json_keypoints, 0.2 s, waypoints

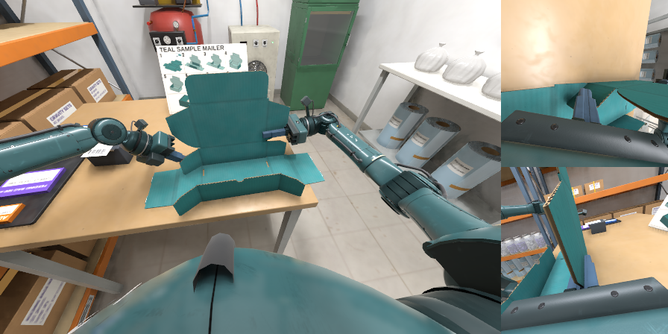R 561 -133 111, 0 100 -9, 100 0 0, 3. L 536 144 53, 27 -59 -77, -14 -81 57, 0. Base. Camera 108 -11 434, 68 -11 -72, -15 -99 0
{"right": {"points": [560.8, -252.1, 121.5, 549.3, -132.7, 110.7, 571.9, -132.6, 110.8]}, "left": {"points": [504.5, 214.0, 144.3, 534.9, 135.5, 58.2, 537.8, 151.6, 46.8]}, "base": [0.0, 0.0, 0.000]}

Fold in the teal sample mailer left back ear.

{"right": {"points": [560.4, -251.8, 116.9, 550.8, -132.2, 106.6, 571.2, -132.4, 106.6]}, "left": {"points": [471.6, 156.0, 151.1, 517.6, 96.3, 57.2, 520.7, 114.8, 49.1]}}
